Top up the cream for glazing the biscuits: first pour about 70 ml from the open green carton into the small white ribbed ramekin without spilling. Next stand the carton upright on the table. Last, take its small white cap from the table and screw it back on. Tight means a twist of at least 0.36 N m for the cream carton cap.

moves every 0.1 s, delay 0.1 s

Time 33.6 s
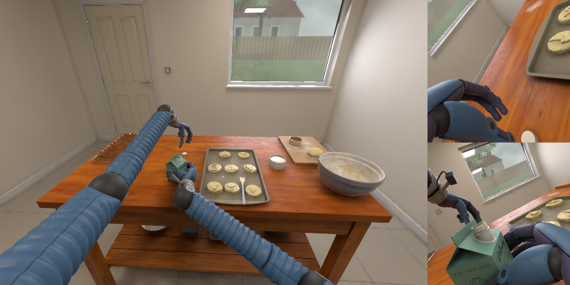C526 R459629430435531569569488571074t514498644i523586643m506586643r489588638e577654315 L459622492500600500446500416052t514492644i524425642m506425642r491468571e423595356

hold
hold
hold
hold
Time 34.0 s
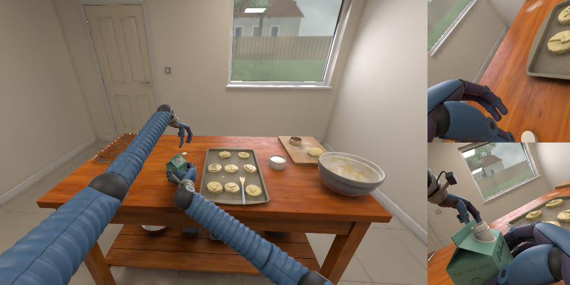C526 R459629430435531569569488571074t514498644i523586643m506586643r489588638e577654315 L459622492500600500446500416052t514492644i524425642m506425642r491468571e423595356

hold
hold
hold
hold
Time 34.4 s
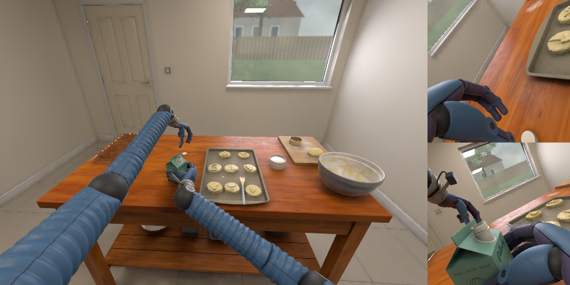C526 R459629430435531569569488571074t514498644i523586643m506586643r489588638e577654315 L459622492500600500446500416052t514492644i524425642m506425642r491468571e423595356

hold
hold
hold
hold
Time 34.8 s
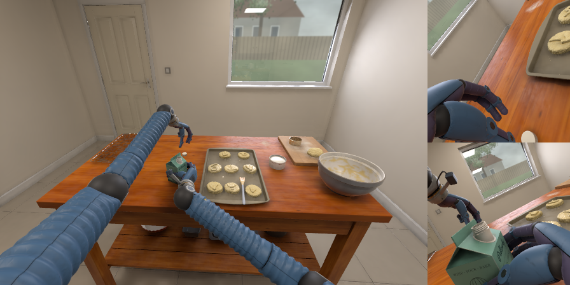C526 R459629430435531569569488571074t514498644i523586643m506586643r489588638e577654315 L459622492500600500446500416052t514492644i524425642m506425642r491468571e423595356

hold
L500501498
L500505498
L499512498
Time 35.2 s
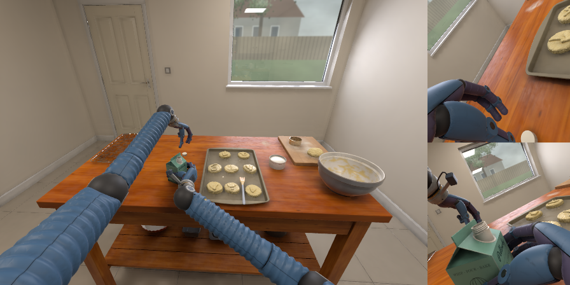C526 R459629430435531569569488571074t514498644i523586643m506586643r489588638e577654315 L459623492500600500446500416052t514492644i524425642m506425642r491468571e422595356

L499518498t500499500i500502500m500502500
L499522498t500496500i500505500m500505500
L500522498
L501518498t500496500i500505500m500505500
